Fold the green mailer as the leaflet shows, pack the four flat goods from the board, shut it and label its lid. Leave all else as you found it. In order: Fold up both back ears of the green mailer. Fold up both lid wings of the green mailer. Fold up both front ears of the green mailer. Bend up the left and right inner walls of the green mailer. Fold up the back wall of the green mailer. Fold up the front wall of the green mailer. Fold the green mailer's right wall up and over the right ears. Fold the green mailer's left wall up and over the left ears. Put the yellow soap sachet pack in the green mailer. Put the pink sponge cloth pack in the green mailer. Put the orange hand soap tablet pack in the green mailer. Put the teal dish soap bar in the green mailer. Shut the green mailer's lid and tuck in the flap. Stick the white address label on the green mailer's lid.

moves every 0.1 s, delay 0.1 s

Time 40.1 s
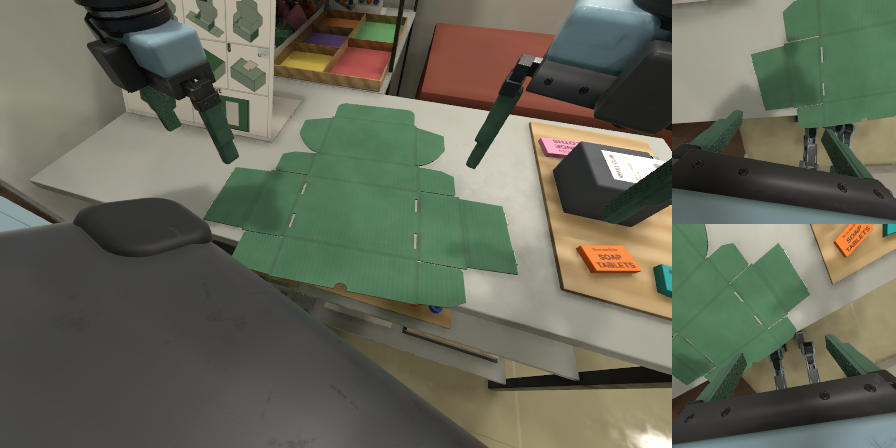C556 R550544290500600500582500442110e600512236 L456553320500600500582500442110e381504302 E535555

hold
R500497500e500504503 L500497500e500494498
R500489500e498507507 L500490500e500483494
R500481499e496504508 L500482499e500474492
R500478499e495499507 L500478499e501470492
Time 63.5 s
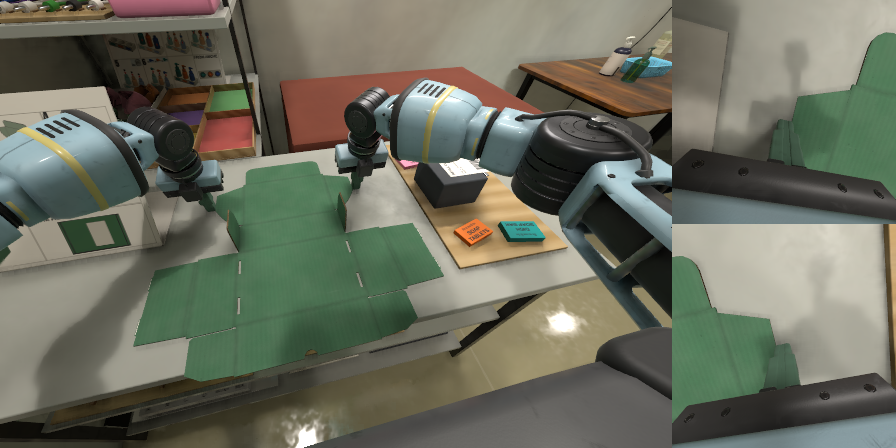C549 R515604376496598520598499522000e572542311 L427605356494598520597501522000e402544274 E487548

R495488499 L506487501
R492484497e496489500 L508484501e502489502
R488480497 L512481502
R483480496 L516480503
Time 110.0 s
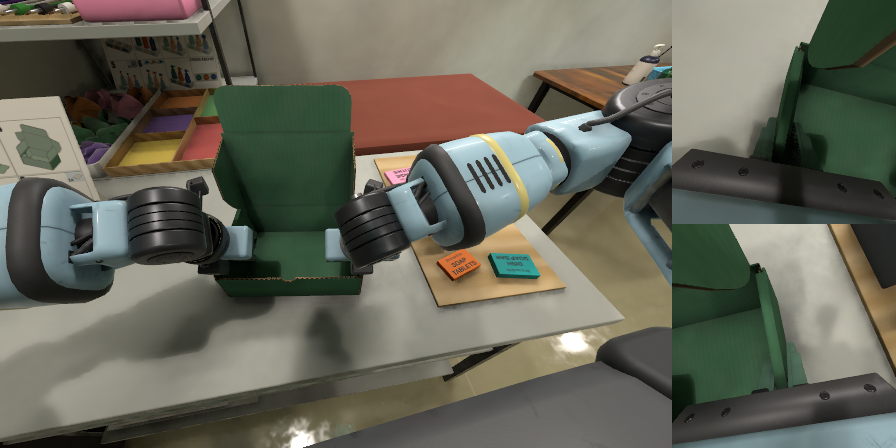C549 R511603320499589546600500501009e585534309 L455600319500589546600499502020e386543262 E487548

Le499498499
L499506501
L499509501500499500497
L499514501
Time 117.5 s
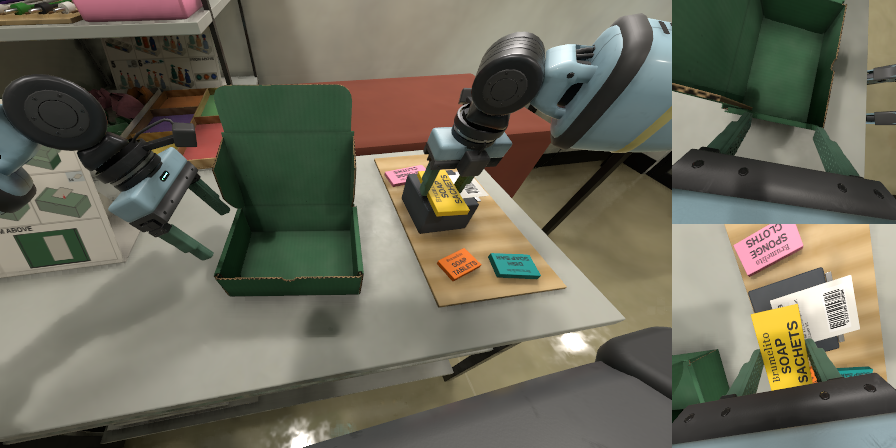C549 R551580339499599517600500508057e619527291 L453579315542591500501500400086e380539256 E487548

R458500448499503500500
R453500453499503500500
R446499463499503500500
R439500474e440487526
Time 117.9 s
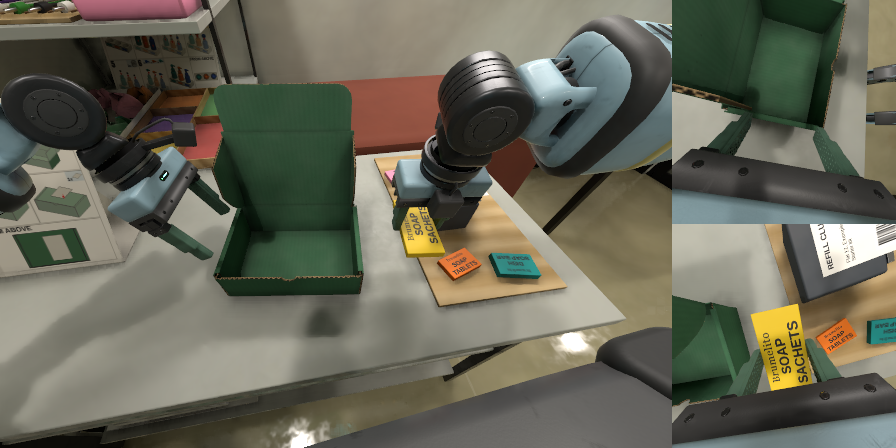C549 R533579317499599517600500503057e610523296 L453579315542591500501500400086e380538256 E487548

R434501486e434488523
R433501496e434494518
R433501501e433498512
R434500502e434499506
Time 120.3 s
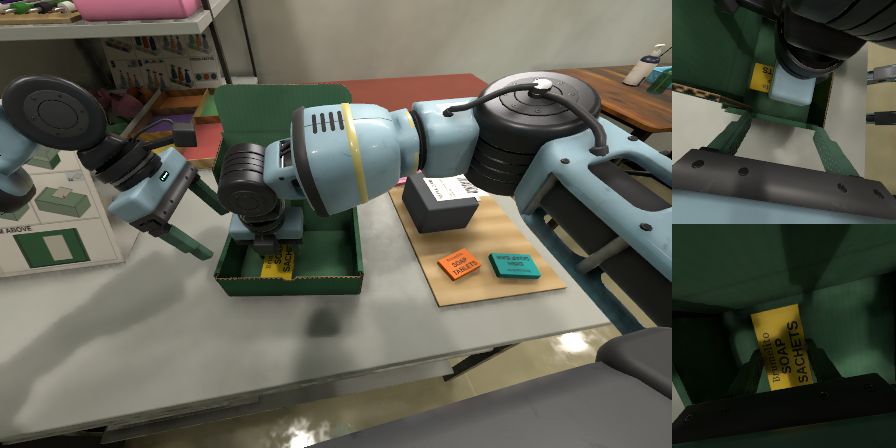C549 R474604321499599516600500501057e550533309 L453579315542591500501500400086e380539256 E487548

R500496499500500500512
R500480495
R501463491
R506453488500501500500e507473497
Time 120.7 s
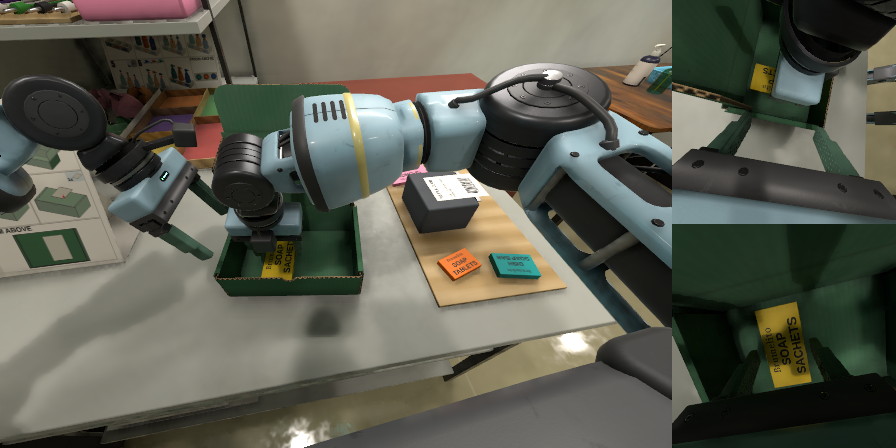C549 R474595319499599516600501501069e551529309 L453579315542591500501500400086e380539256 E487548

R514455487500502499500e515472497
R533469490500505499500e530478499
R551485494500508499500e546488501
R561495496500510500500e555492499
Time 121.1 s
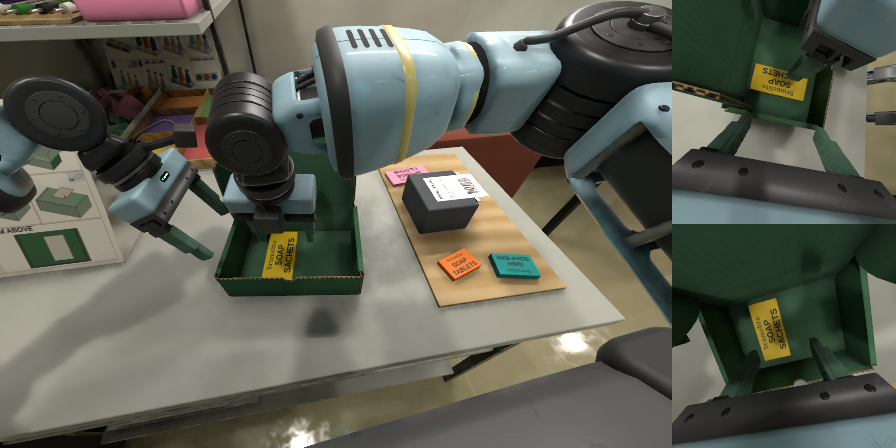C549 R484582315501599517600500496069e558520308 L453579315542591500501500400086e381538256 E487548

R563498497500510500500
R563499497500511499500
R562499499500511498500
R560499508500514498500e553501485
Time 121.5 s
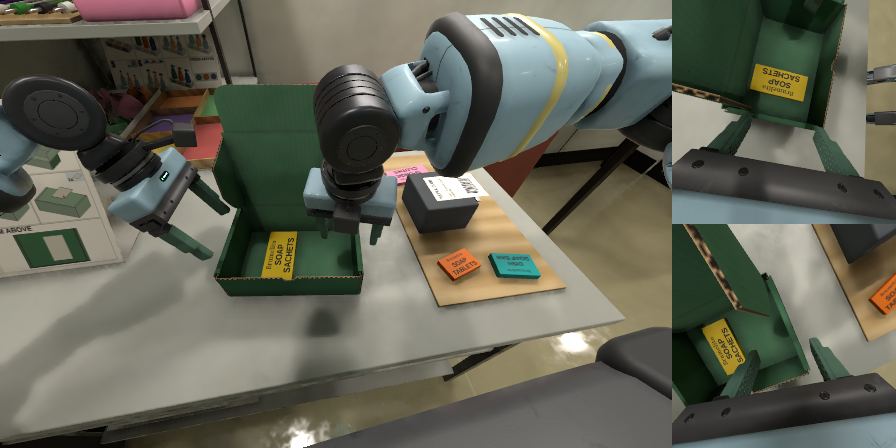C549 R511580313503598517598500481069e583518306 L453579315542591500501500400086e380539256 E487548

R555500520500518499504e545502484
R543501537501521499500
R530501551501523498497
R518502558501524498500
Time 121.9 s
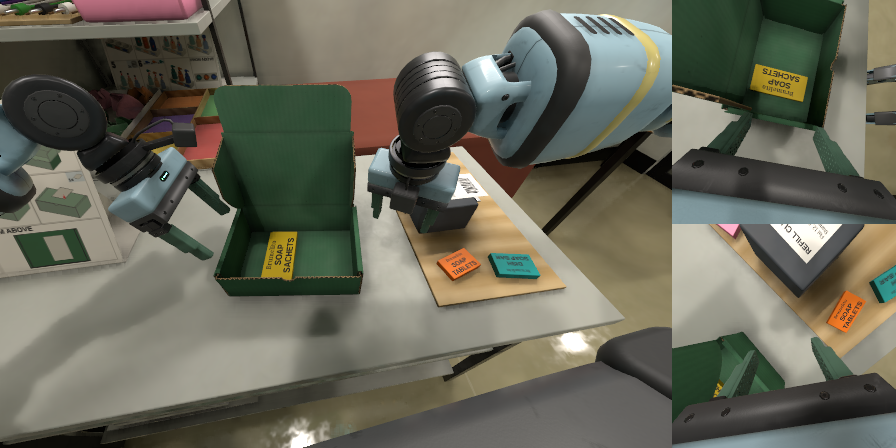C549 R532580325509598517589499455072e601520301 L452579315542591500501500400086e380539256 E487548

R511502560501524498500e481502509
R508501561502524498500e474501511
R507500561502523498500e469503512
R507502557502522498500e468506511
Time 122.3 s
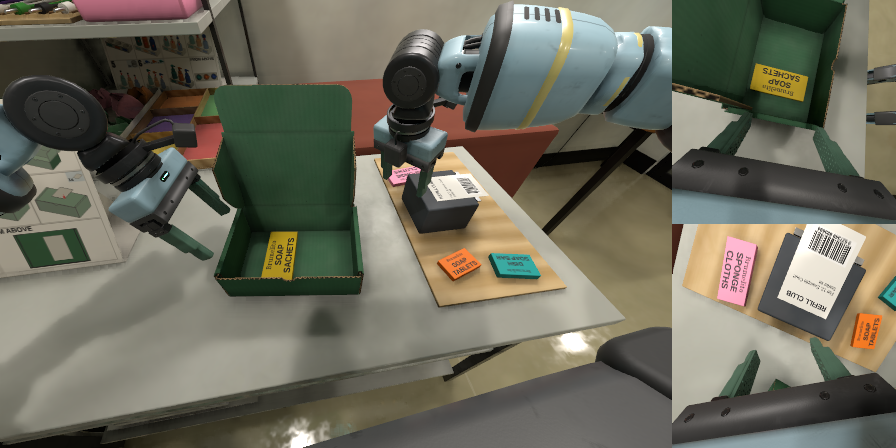C549 R537580351517598513567498426070e596521304 L453579315542591500501500400086e380539256 E487548

R507502553502521499505e466507510
R506502545502518499500
R505502536502513499496
R503501530502511499500
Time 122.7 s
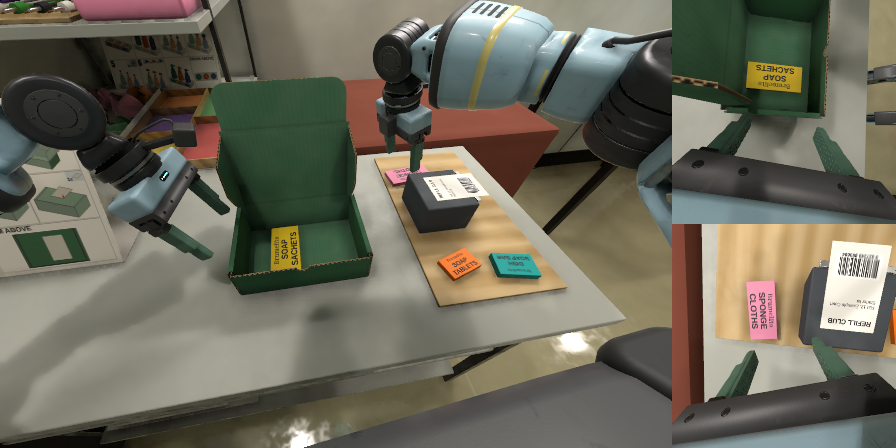C549 R540581371522597508543498410075e581524308 L453579315542591500501500400086e380538256 E487548

R503501529502511499500
R502502524501509499500
R501501513
hold
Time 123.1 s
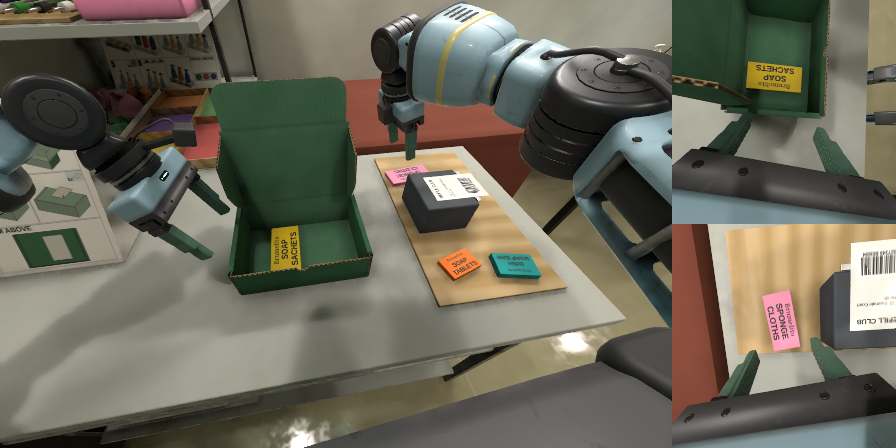C549 R542581382524597506530498405071e566528310 L453579315542591500501500400086e381538256 E487548

hold
hold
R510519504500501500500
R521537507500502500500
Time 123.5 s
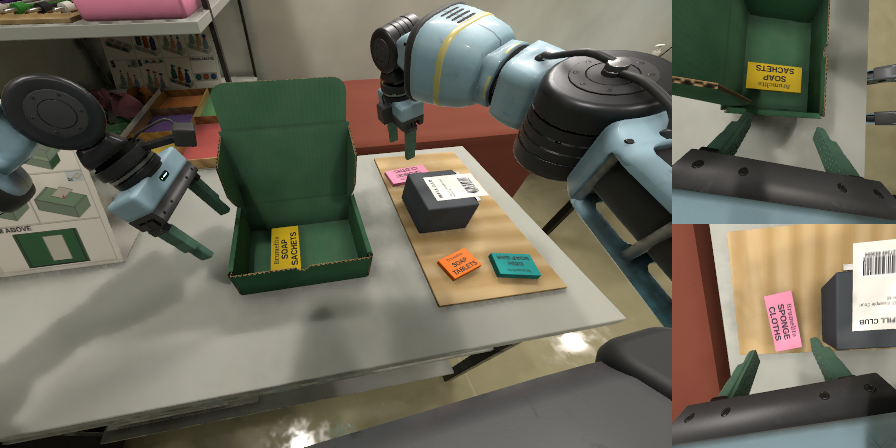C549 R544583383524597506530499404071e565530311 L453579315542591500501500400086e381538256 E487548

R527545508500502500500
R524540508
R514530505501501500500
R504518501
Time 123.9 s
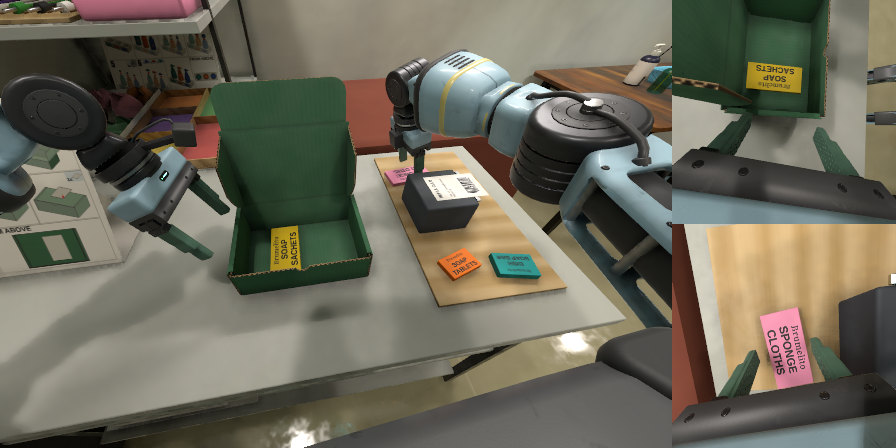C549 R553599386524597506528499404071e568538311 L453579315542591500501500400086e380538256 E487548

R500508500500500500500
hold
R500500500
R500499500500500500476e499496500
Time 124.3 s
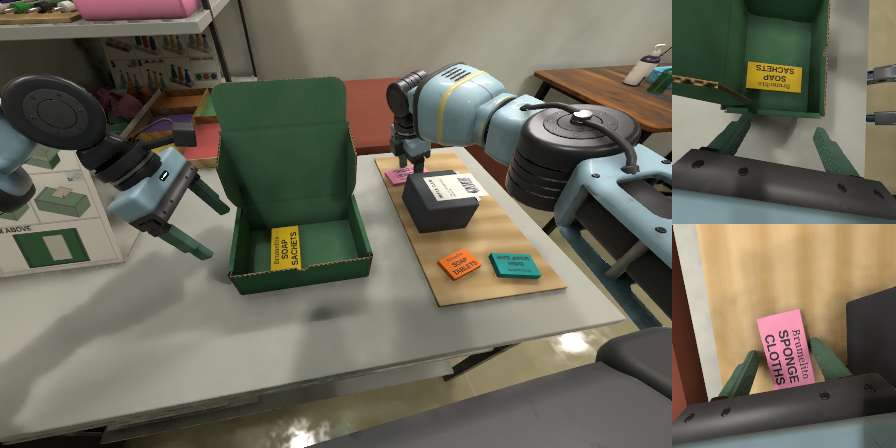C549 R553603386524597506527499404071e568541311 L453579315542591500501500400086e380538256 E487548

hold
R500500500
hold
R500500500
R500495500500500500492
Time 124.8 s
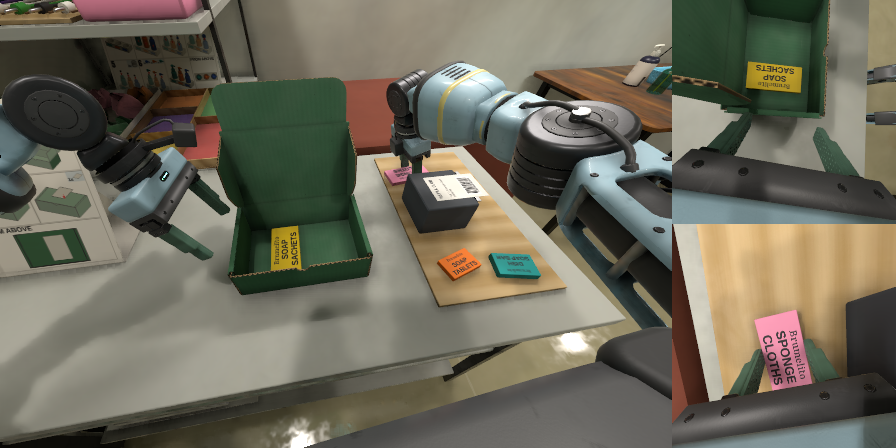C549 R553603386524597506527499404054e568540311 L453579315542591500501500400086e380539256 E487548

R500487500
R500473500
R500461500
R500456500
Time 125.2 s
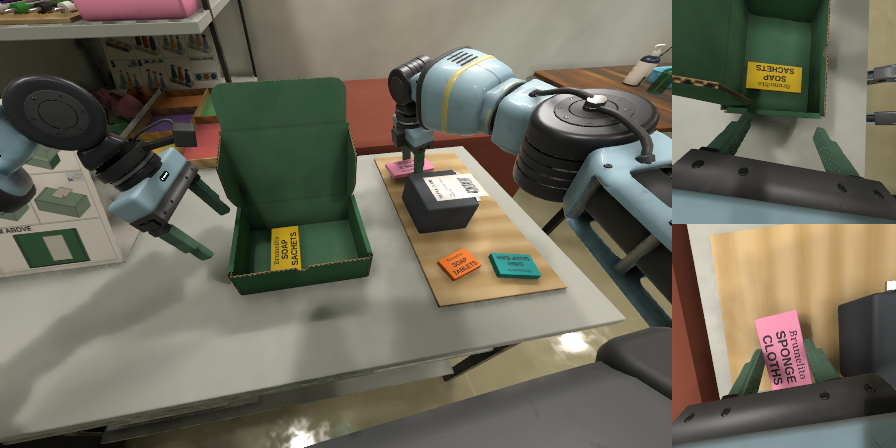C549 R553594386524597506527499404054e569537311 L453579315542591500501500400086e380539256 E487548

R501459500
R501475500
R500491500
hold
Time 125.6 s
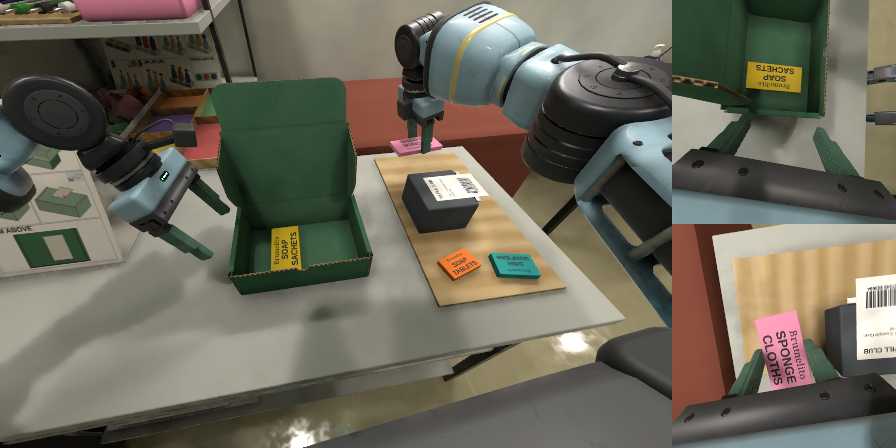C549 R553580386524597506527499404054e568530311 L453579315542591500501500400086e381538256 E487548

hold
R500500492500494500500e520492498 Le500501500
R500500484500489500500e538487495 Le500497500
R501499479500487500500
R500499477500486501500
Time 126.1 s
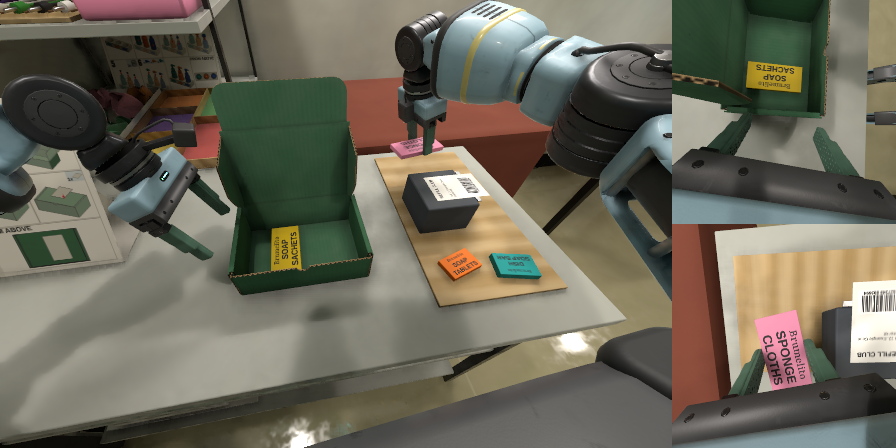C549 R553580383524597508535499406054e576527309 L453579315542591500501500400086e381538256 E487548

R499499471499482501500
R499498465499478500500
R499498461500476500500
R499498460500475501500e538494483
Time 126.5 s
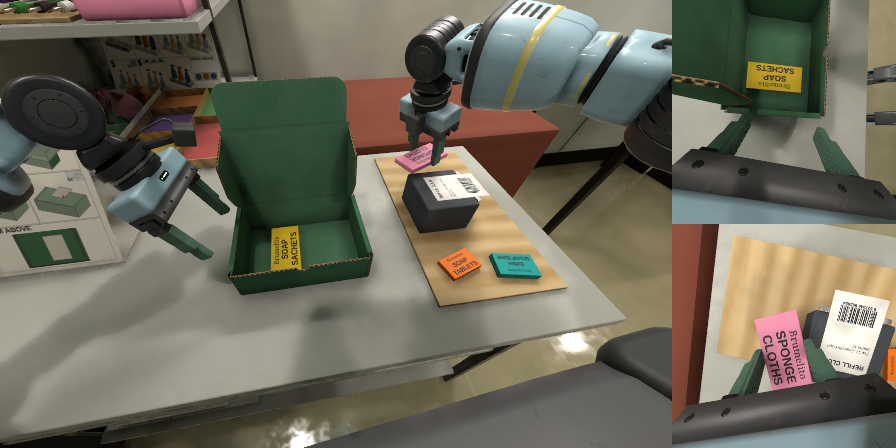C549 R553580370521597514559499419054e593524305 L453579315542591500501500400086e380538256 E487548

R497499459499474501500e533494483
R493499459499474500500
R488499460499473500500
R484500460499473500500
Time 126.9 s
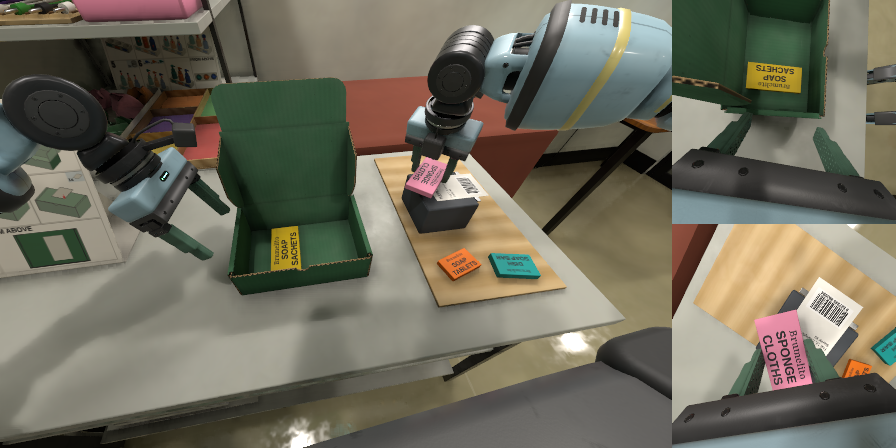C549 R551579353513597522585500447054e608522298 L453579315542591500501500400086e380538256 E487548

R480500460499474500500
R475500460499474500500
R467500461500475501500e494495502
R459501462500476501500e485491507
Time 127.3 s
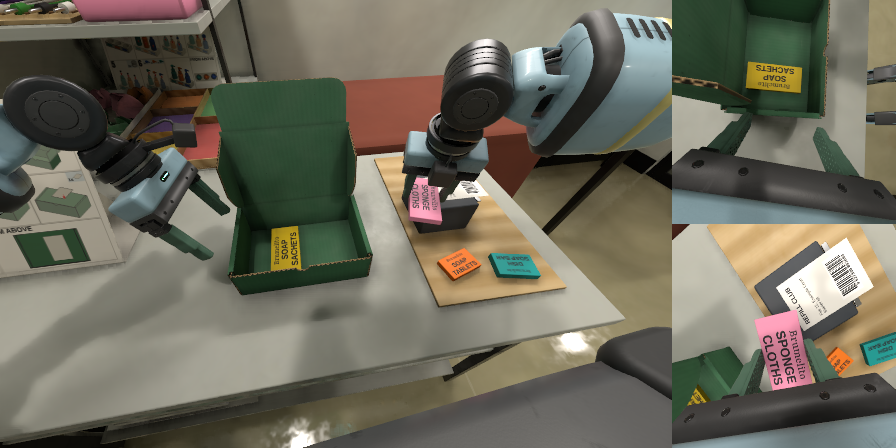C549 R541579333503597525599500489054e612522295 L453579315542591500501500400086e380538256 E487548

R450500467499481500500 L500500500
R444501475499487500500
R439501484500492500500
R439502492e441493518
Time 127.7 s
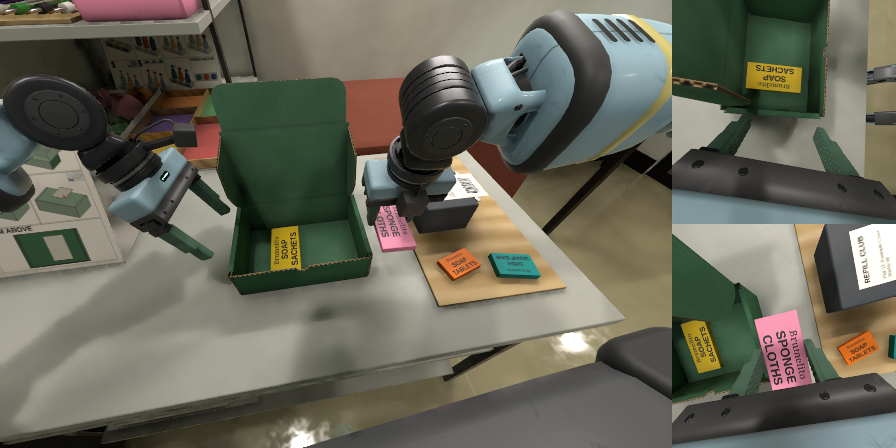C549 R519580321497597524599500514054e594519303 L453579315542591500501500400086e380538256 E487548

R444505503e445498514
R454509514e455505510
R471521521e471514508
R488533521e487518506
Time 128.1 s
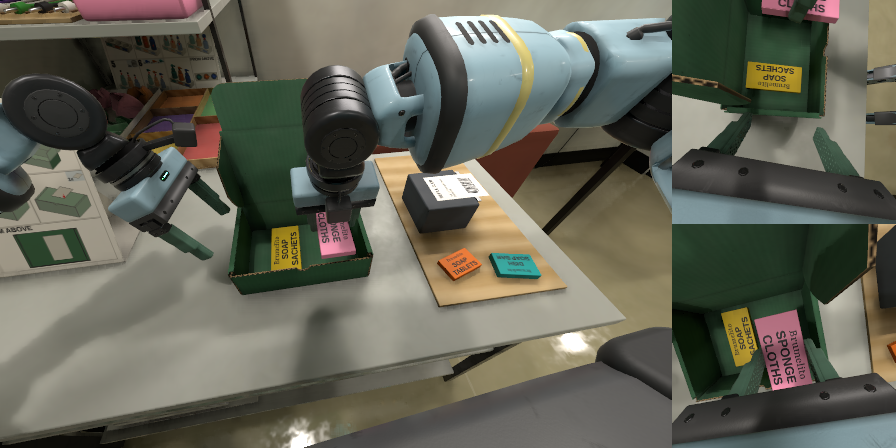C549 R496582323496597524599500516054e574520308 L453579315542591500501500400086e381538256 E487548

R497542514e495521505
R500545505
R501534501
R501518501
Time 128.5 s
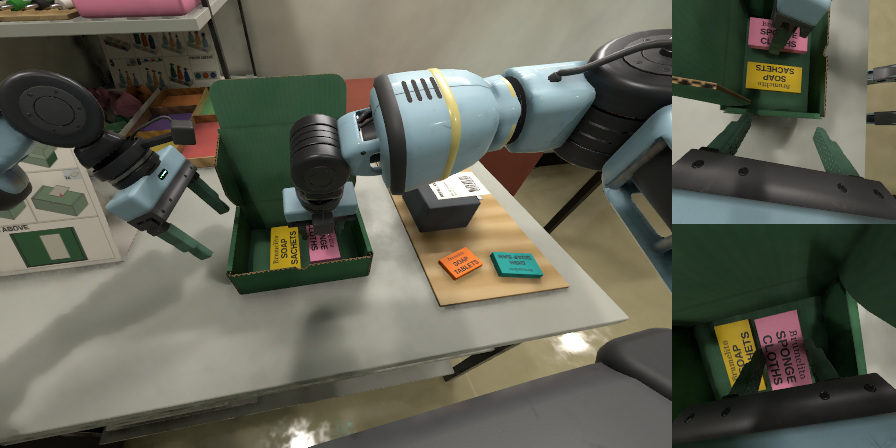C549 R494599327496597524599500516054e572528310 L453578314542591500501500400086e380537255 E487548

R501508501
hold
hold
R500500500500500500515
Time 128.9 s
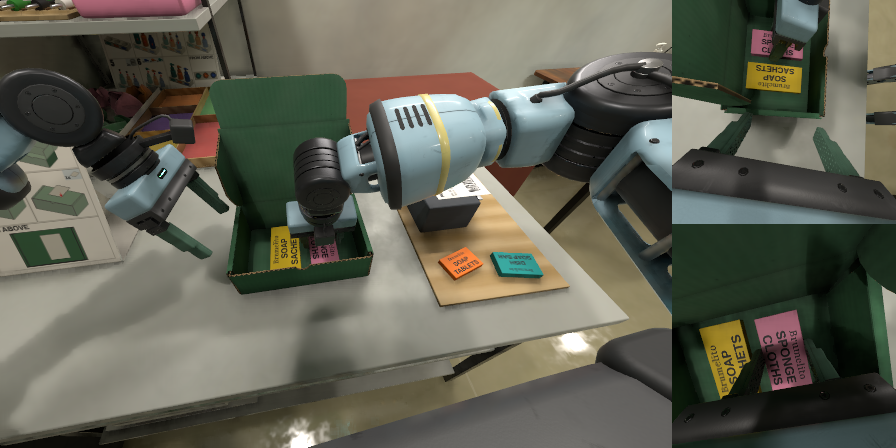C549 R494602328496597525599500516054e572529310 L453578314542591500501500400086e380537255 E487548

R501496500500500500512
R501480498
R501462497
R506453496500502500500e510475494
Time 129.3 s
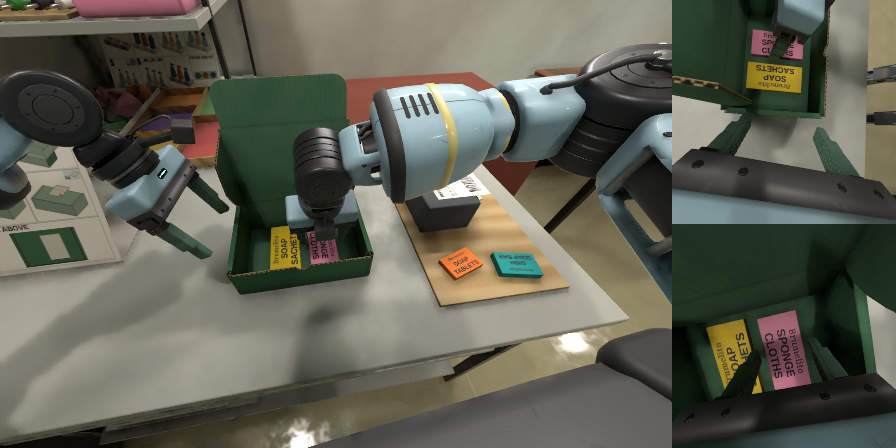C549 R495596327496597525599500516066e572528310 L453578314542591500501500400086e380537255 E487548

R515455495499504500500e516474492
R534469494499509500500e530482491
R551484493500514500503e543491489
R559493493500518500500e549496486
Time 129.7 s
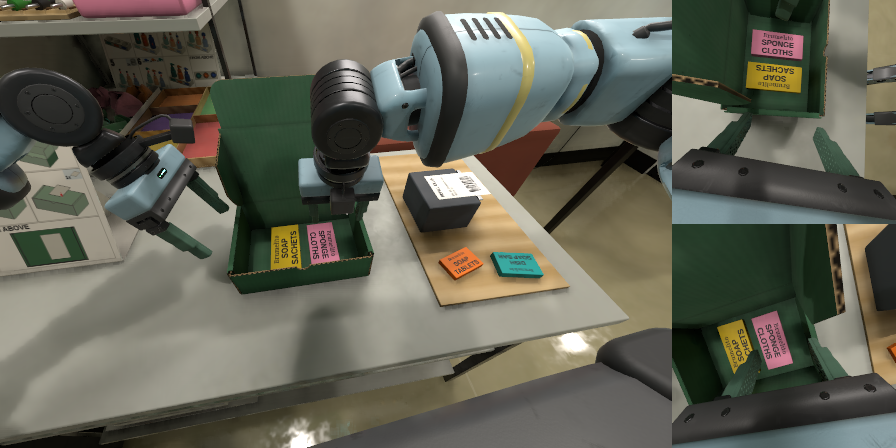C549 R505580325498597525600501506067e581518307 L453578314542591500501500400086e381537256 E487548

R559497492500521499495e547498484
R552499491499524499500e538500485
R544500490499525499500e530499486
R536500490500526499500
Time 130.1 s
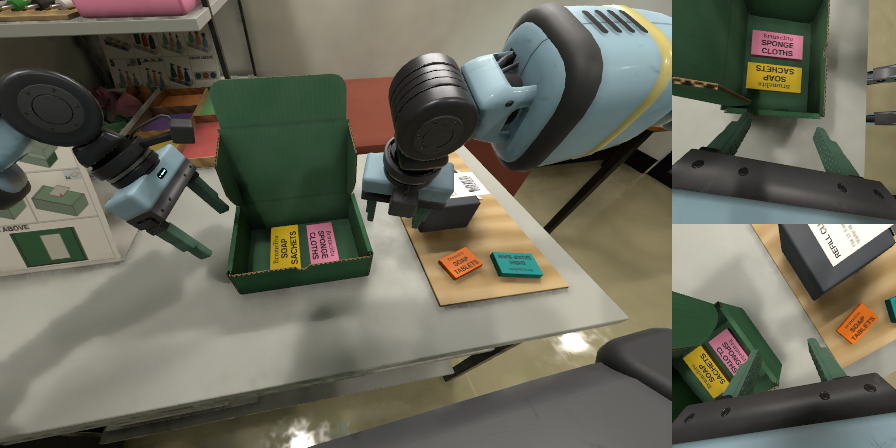C549 R529579321506597524596501474064e600517300 L453578314542591500501500400086e380537256 E487548

R532501490500526499500
R528501490499525500500
R526502489499525500497
R525502489500525499500
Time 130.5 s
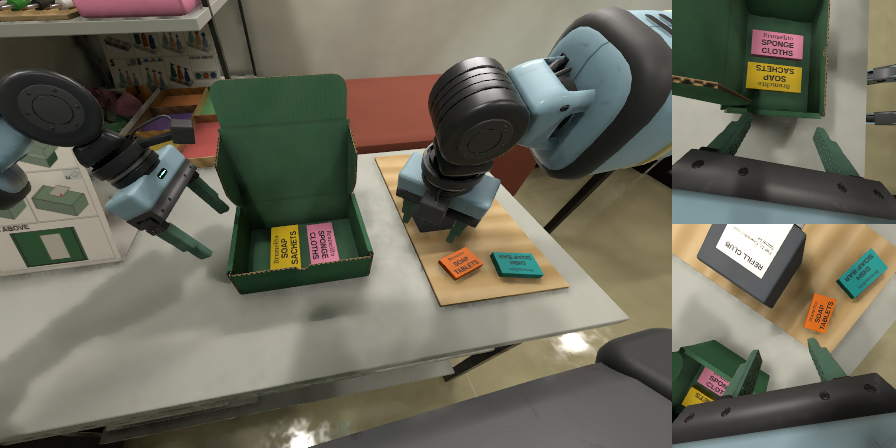C549 R542579316514597519580500439063e609517295 L453578314542591500501500400086e380537255 E487548

R524501489500525499500e513500491
R523501489500525499500e513498490
R522501489500524499500
R514501493499515500500
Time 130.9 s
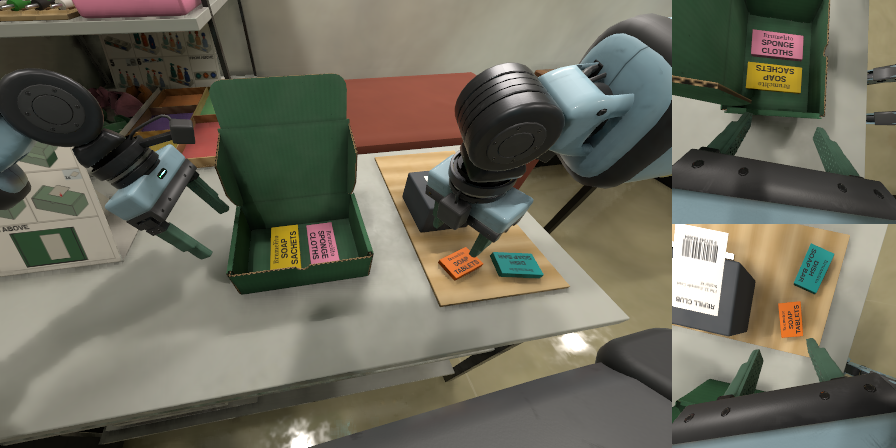C549 R554579311522597512548500412061e617518290 L453578314542591500501500400086e380537255 E487548

hold
hold
hold
hold
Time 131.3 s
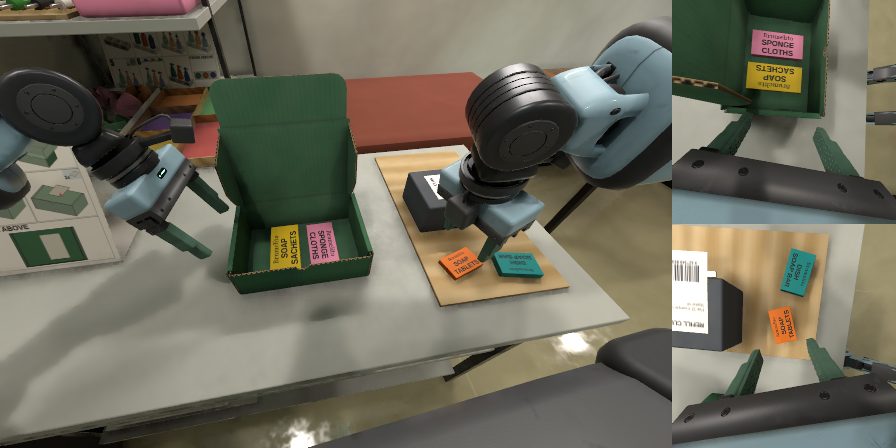C549 R555579310522597510544499410061e618518289 L453578314542591500501500400086e381537255 E487548

R509518504
R517536508
R521545510500499500500
R518541509
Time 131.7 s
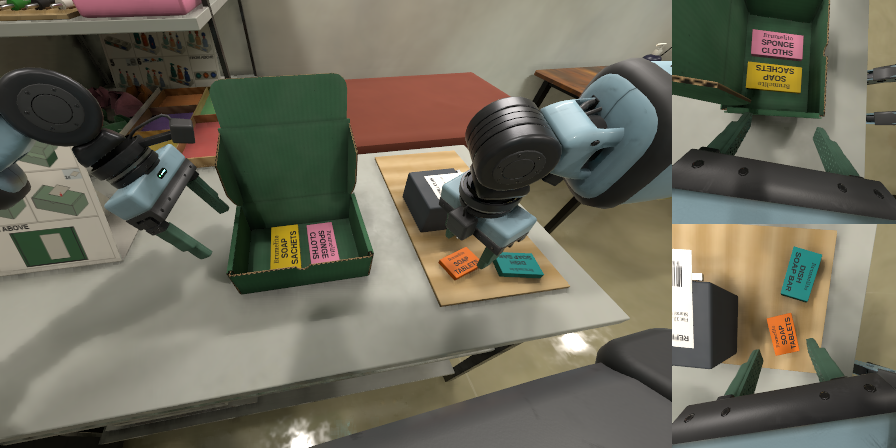C549 R560589313522597510544499410061e620523289 L453578314542591500501500400086e380537255 E487548

R511531505e507512497
R504519501e501504500
R500508500
hold
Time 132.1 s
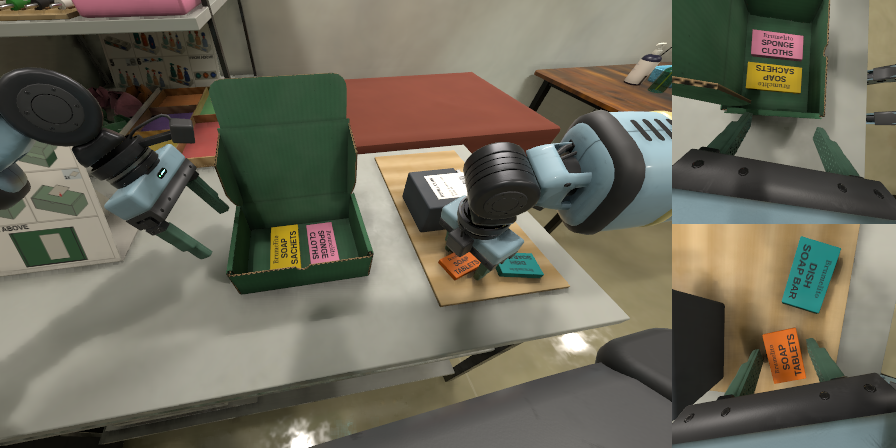C549 R564601314522597510545499411061e623529288 L453578314542591500501500400086e380537255 E487548

hold
R500500500500500500475
hold
hold
hold
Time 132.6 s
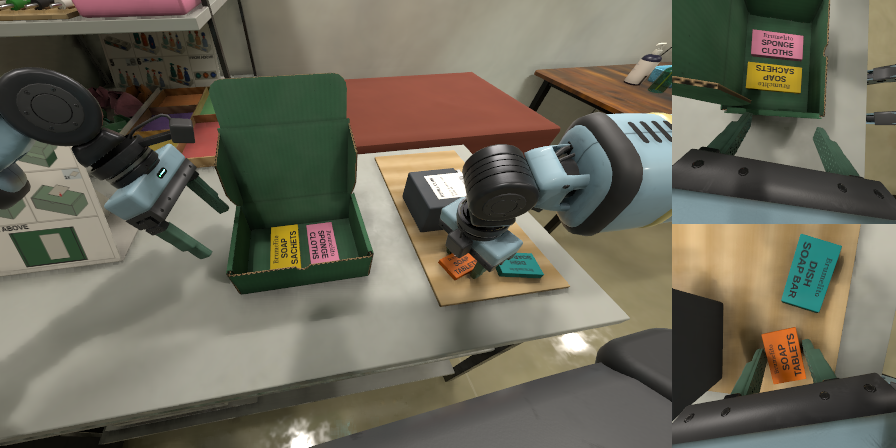C549 R564601314522597510545499411045e623529288 L453577314542591500501500400086e380537255 E487548

R500499500
R500494500500500500491
R500486500
R500473501
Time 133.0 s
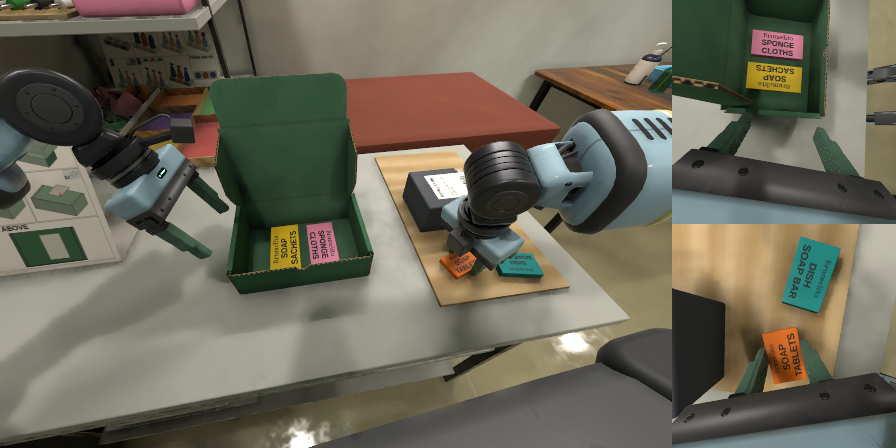C549 R564599314522597510545499411044e623529287 L453578314542591500501500400086e380537255 E487548

R500461501
R500455501
R500458501e499482495
R500474500
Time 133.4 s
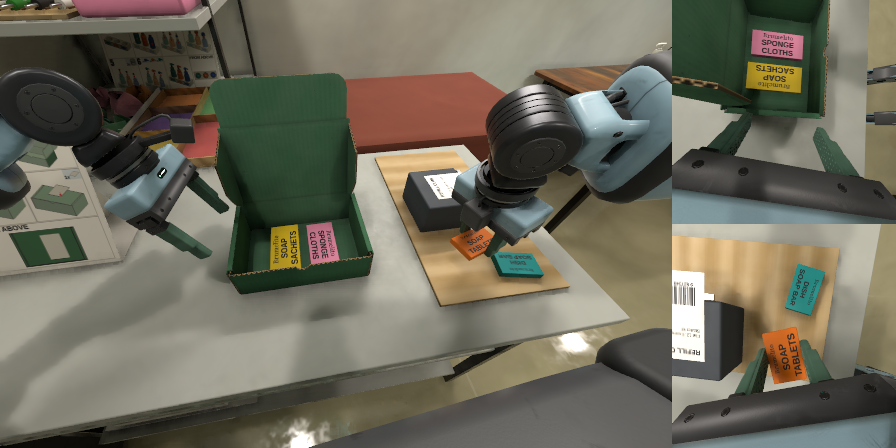C549 R564583315522597511545500411044e625524285 L453578314542591500501500400086e380537255 E487548

R500491500
hold
hold
hold
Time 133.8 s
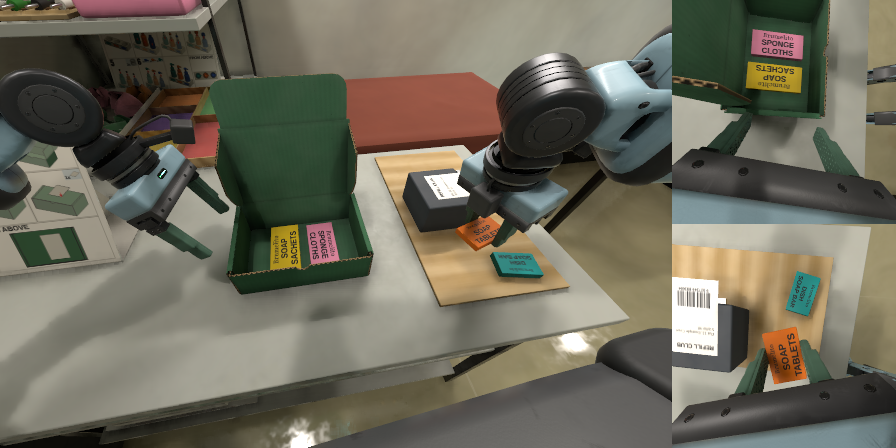C549 R564579315522597510545499411044e624521284 L453578314542591500501500400086e380537255 E487548

hold
R491500502500488500500
R481500505500477500500
R477499506500473500500
R478499506501473501500
